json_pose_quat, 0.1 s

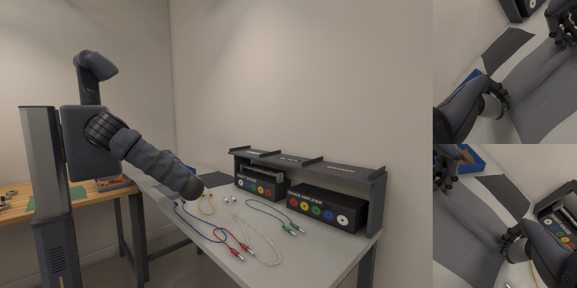R 436 4 32, 0 0 -100, 98 19 0, 0, tips 16 43 122, 22 55 125, 4 54 124, -12 50 122, -28 52 109. L 428 209 33, 0 0 -100, -99 16 0, 0, tips 17 -43 122, 22 -58 125, 4 -57 125, -12 -52 122, -28 -54 109. Base. Camera -33 -955 432, 58 80 -15, 81 -59 -2
{"right": {"position": [0.436, 0.004, 0.032], "rotation": [0.000, -0.638, -0.770, -0.001], "gripper": 0.000, "thumb": [0.016, 0.043, 0.122], "index": [0.022, 0.055, 0.125], "middle": [0.004, 0.054, 0.124], "ring": [-0.012, 0.050, 0.122], "little": [-0.028, 0.052, 0.109]}, "left": {"position": [0.428, 0.209, 0.033], "rotation": [0.002, -0.648, 0.762, 0.001], "gripper": 0.000, "thumb": [0.017, -0.043, 0.122], "index": [0.022, -0.058, 0.125], "middle": [0.004, -0.057, 0.125], "ring": [-0.012, -0.052, 0.122], "little": [-0.028, -0.054, 0.109]}, "base": [0.000, 0.000, 0.000]}

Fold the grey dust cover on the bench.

{"right": {"position": [0.437, 0.003, 0.050], "rotation": [0.001, -0.639, -0.770, 0.000], "thumb": [0.017, 0.056, 0.117], "index": [0.020, 0.043, 0.120], "middle": [0.005, 0.051, 0.123]}, "left": {"position": [0.430, 0.209, 0.050], "rotation": [0.002, -0.648, 0.762, 0.002], "thumb": [0.017, -0.056, 0.116], "index": [0.021, -0.046, 0.121], "middle": [0.005, -0.051, 0.123], "ring": [-0.012, -0.051, 0.122], "little": [-0.028, -0.053, 0.109]}}
